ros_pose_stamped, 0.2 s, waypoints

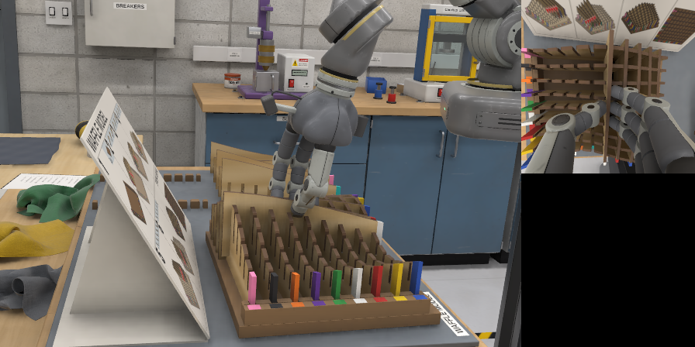R 399 453 138, 24 -1 -97, 39 -92 11, 1, tips 0 -13 175, 30 11 178, 0 11 178, -30 11 178. Base. Camera 275 1353 428, 19 -94 -27, -98 -21 5
pose: {position: {x: 0.3992, y: 0.4526, z: 0.1378}, orientation: {x: 0.972, y: 0.204, z: 0.115, w: 0.030}}
gripper: {position: 0.0010}
thumb: {thumb_x: 0.0000, thumb_y: -0.0134, thumb_z: 0.1752}
index: {index_x: 0.0303, index_y: 0.0107, index_z: 0.1780}
middle: {middle_x: 0.0000, middle_y: 0.0109, middle_z: 0.1779}
ring: {ring_x: -0.0303, ring_y: 0.0110, ring_z: 0.1783}
base: {forward: 0.0000, left: 0.0000, turn_left: 0.000}

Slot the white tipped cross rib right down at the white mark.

pose: {position: {x: 0.3992, y: 0.4528, z: 0.1381}, orientation: {x: 0.972, y: 0.203, z: 0.115, w: 0.022}}
gripper: {position: 0.0087}
thumb: {thumb_x: 0.0000, thumb_y: -0.0173, thumb_z: 0.1753}
index: {index_x: 0.0303, index_y: 0.0133, index_z: 0.1780}
middle: {middle_x: 0.0000, middle_y: 0.0145, middle_z: 0.1780}
ring: {ring_x: -0.0303, ring_y: 0.0146, ring_z: 0.1784}
base: {forward: 0.0001, left: 0.0000, turn_left: 0.000}
